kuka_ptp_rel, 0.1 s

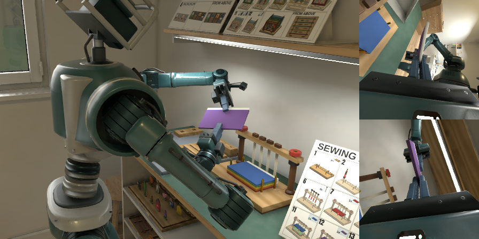R joints 47 29 -92 105 -92 -57 29, 446 44 231, 64 56 52, -52 -19 83, 5. L joints 79 39 -74 71 144 -84 -16, 499 97 277, -33 -85 -41, -52 -20 83, 5. Torso joints 447. Base. Camera -128 -950 615, 37 88 -30, 92 -38 2

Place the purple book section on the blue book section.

R: GRIP(0.0)
L: PTP_REL {A1 -0.17, A2 -0.07, A3 0.04, A4 -0.14, A5 0.06, A6 -0.07, A7 -0.20}
L: GRIP(19.2)
